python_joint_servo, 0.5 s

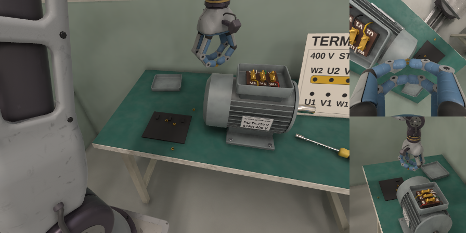R joints 20 15 100 0 65 -148, 789 -176 272, 0 0 -100, -62 79 0, 4, tips 18 -10 130, 18 10 131, -18 6 130, -18 -7 130. Torso joints 305. Base. Camera 275 -215 535, 70 23 -68, 25 -96 -7
arm.servo_j([0.355, 0.264, 1.739, 0.002, 1.137, -2.591])
arm.gripper.move(0.004)
arm.move_thumb(0.018, -0.010, 0.130)
arm.move_index(0.018, 0.010, 0.131)
arm.move_middle(-0.018, 0.006, 0.130)
arm.move_ring(-0.018, -0.007, 0.130)
torso.move(0.305)
base.move(0.000, 0.000, 0.000)

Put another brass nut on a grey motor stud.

arm.servo_j([0.404, 0.329, 1.627, -0.008, 1.184, -2.599])
arm.gripper.move(0.000)
arm.move_thumb(0.018, -0.007, 0.128)
arm.move_index(0.018, 0.005, 0.128)
arm.move_middle(-0.018, 0.001, 0.128)
arm.move_ring(-0.018, -0.002, 0.128)
